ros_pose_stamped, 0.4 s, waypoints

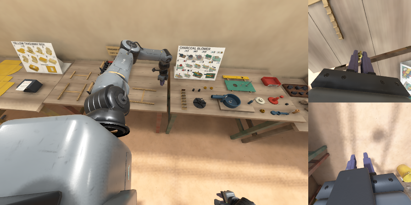R 555 -130 771, 0 0 -100, 0 -100 0, 24. L 301 721 885, 0 1 -100, 64 77 1, 13. Base. Head 85 58. Camera 166 69 1608, 5 53 -85, 100 -9 0
right_pose: {position: {x: 0.5547, y: -0.1302, z: 0.7709}, orientation: {x: 1.000, y: 0.000, z: 0.001, w: 0.002}}
right_gripper: {position: 0.0239}
left_pose: {position: {x: 0.3009, y: 0.7214, z: 0.8854}, orientation: {x: -0.338, y: -0.941, z: -0.003, w: 0.001}}
left_gripper: {position: 0.0133}
base: {forward: 0.0000, left: 0.0000, turn_left: 0.000}
head: {pan: 1.482, tilt: 1.011}

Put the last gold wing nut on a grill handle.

right_pose: {position: {x: 0.5543, y: -0.1299, z: 0.7708}, orientation: {x: 1.000, y: 0.000, z: 0.001, w: 0.003}}
left_pose: {position: {x: 0.2607, y: 0.7063, z: 0.9430}, orientation: {x: -0.191, y: -0.982, z: -0.001, w: -0.003}}
left_gripper: {position: 0.0000}
base: {forward: -0.0002, left: 0.0001, turn_left: 0.000}
